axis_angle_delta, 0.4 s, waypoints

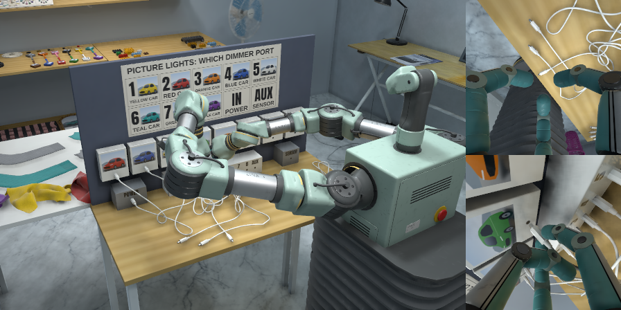R 670 246 125, 72 29 -64, -70 37 -61, 19, tips 0 28 102, 8 1 146, -15 6 150. L 421 415 210, -1 1 -100, 100 -9 -1, 28, tips 0 22 133, 19 -11 133, -19 -10 132. Base. Camera -650 927 924, 76 -46 -47, -51 -86 0

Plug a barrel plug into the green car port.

right position: 0.6 0.1 0.0; rotation: 0.02 -0.34 0.94 0.1; gripper: 0.4; thumb: 0.0 0.0 -0.1; index: -0.7 0.0 -0.3; middle: 0.8 -0.2 -0.3
left position: 0.0 0.0 0.0; gripper: 2.8; thumb: 0.0 0.0 0.0; index: 0.0 0.0 0.0; middle: 0.0 0.0 0.0
base: 0.0 0.0 0.0
